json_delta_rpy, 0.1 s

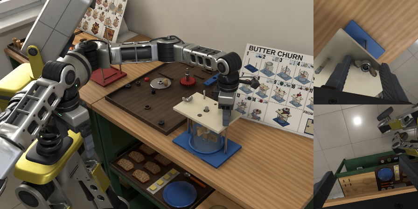R 250 -198 332, 0 0 -100, -91 41 0, 110. L 569 204 181, 0 0 -100, 8 -100 0, 49. Base. Camera 756 -806 970, -33 75 -58, 93 35 -7

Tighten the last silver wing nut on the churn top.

{"left": {"position": {"x": 0.6, "y": 0.0, "z": -0.8}, "rotation": {"roll": 0.2, "pitch": -0.2, "yaw": 11.5}}}
